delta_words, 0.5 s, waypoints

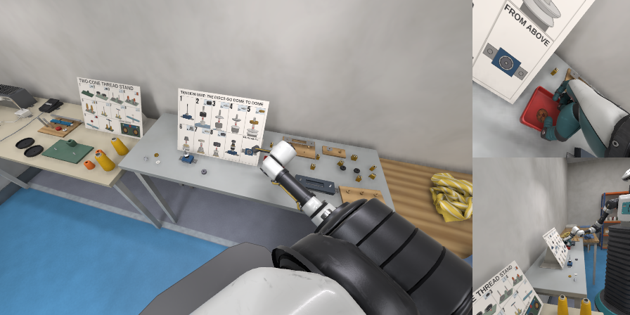R 177 668 519, 0 100 0, 25 0 97, 23, tips 16 21 107, 17 73 108, 7 44 73, -10 40 63, -22 39 58. Base. Head -32 50. Camera 688, 0 77 64, 100 0 0

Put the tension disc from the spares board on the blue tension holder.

R right 8 up 80 near 20 ccw 8 open 1t500499500i499501500m500500502r500499503l500500502 B500500500
